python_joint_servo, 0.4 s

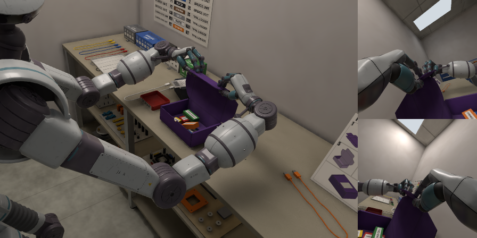R joints 65 13 -3 70 106 -79 -61, 840 -89 1088, 7 86 -50, 20 48 85, 1, tips 24 46 152, 30 69 154, 6 67 153. L joints 66 17 -10 70 112 -74 -61, 844 84 1090, 8 -87 -49, -22 47 -86, 2, tips 27 -44 152, 38 -68 155, 6 -64 152. Torso joints 479. Base. Camera 11 -875 1697, 50 65 -57, 81 -58 6
right.servo_j([1.143, 0.232, -0.060, 1.218, 1.849, -1.387, -1.060])
right.gripper.move(0.001)
right.move_thumb(0.024, 0.046, 0.152)
right.move_index(0.030, 0.069, 0.154)
right.move_middle(0.006, 0.067, 0.153)
left.servo_j([1.152, 0.303, -0.182, 1.221, 1.963, -1.286, -1.071])
left.gripper.move(0.002)
left.move_thumb(0.027, -0.044, 0.152)
left.move_index(0.038, -0.068, 0.155)
left.move_middle(0.006, -0.064, 0.152)
torso.move(0.479)
base.move(0.000, 0.000, 0.000)

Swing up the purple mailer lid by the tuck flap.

right.servo_j([1.129, 0.207, -0.030, 1.203, 1.864, -1.449, -1.398])
right.gripper.move(0.000)
right.move_thumb(0.023, 0.069, 0.143)
right.move_index(0.029, 0.054, 0.148)
right.move_middle(0.006, 0.057, 0.149)
left.servo_j([1.136, 0.270, -0.143, 1.199, 1.965, -1.372, -1.427])
left.gripper.move(0.000)
left.move_thumb(0.021, -0.064, 0.145)
left.move_index(0.029, -0.048, 0.146)
left.move_middle(0.007, -0.055, 0.148)
